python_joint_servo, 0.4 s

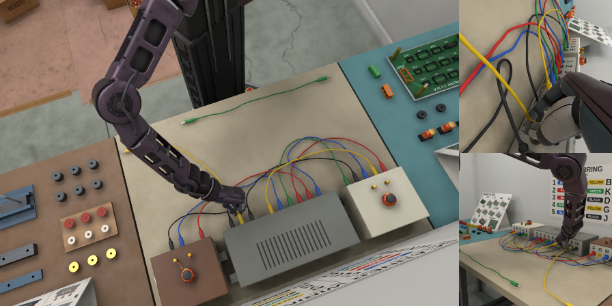R joints 21 73 -72 80 32 15 -18, 412 -405 39, 55 -27 -79, 45 90 0, 0, tips 13 31 104, 14 46 105, 5 37 53, -8 35 48, -18 34 44. Torso joints 790. Base. Camera 544 -514 965, -28 23 -93, 72 69 -5
arm.servo_j([0.359, 1.272, -1.253, 1.404, 0.558, 0.265, -0.307])
arm.gripper.move(0.000)
arm.move_thumb(0.013, 0.031, 0.104)
arm.move_index(0.014, 0.046, 0.105)
arm.move_middle(0.005, 0.037, 0.053)
arm.move_ring(-0.008, 0.035, 0.048)
arm.move_little(-0.018, 0.034, 0.044)
torso.move(0.790)
base.move(0.000, 0.000, 0.000)

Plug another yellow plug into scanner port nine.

arm.servo_j([0.430, 1.255, -1.314, 1.354, 0.503, 0.282, -0.240])
arm.move_thumb(0.014, 0.039, 0.101)
arm.move_index(0.015, 0.037, 0.102)
arm.move_ring(-0.008, 0.035, 0.047)
arm.move_little(-0.017, 0.033, 0.044)
